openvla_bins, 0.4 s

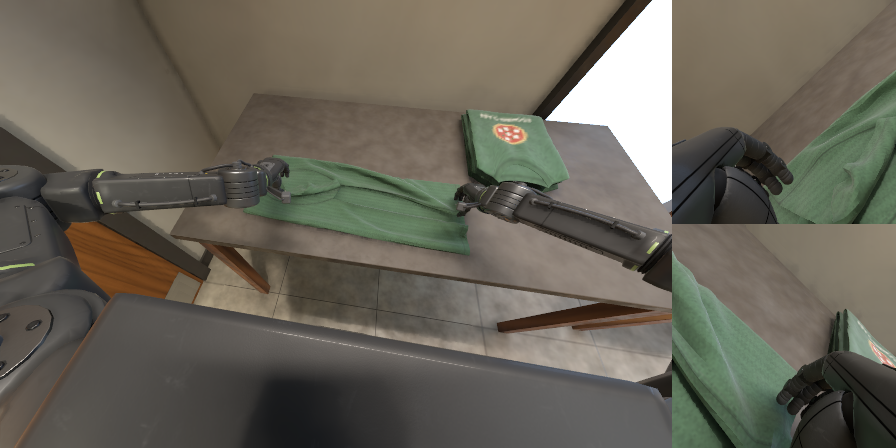R 368 -54 670, 1 44 90, 16 -89 43, 44, tips 12 11 105, 17 68 105, 3 68 105, -11 69 102, -23 70 92. L -145 -114 613, 5 27 96, -16 95 -26, 35, tips 13 -15 105, 18 -64 105, 3 -63 105, -10 -64 102, -23 -65 92. Base. Camera 585, 0 -50 -86

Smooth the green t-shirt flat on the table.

128 129 127 121 126 129 145 129 127 127 128 128 128 128 128 128 128 128 128 128 128 128 128 128 128 128 128 128 113 128 128 128 128 128 128 128 128 128 128 128 128 128 128 128 128 128 128
